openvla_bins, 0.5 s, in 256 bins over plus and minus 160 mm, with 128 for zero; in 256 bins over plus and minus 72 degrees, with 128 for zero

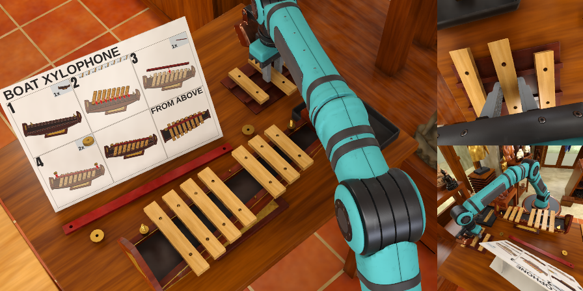R 133 -180 1450, 6 56 82, -77 55 -32, 27. Camera 1140, -5 -56 -82

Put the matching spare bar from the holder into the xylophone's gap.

113 108 36 127 127 128 49
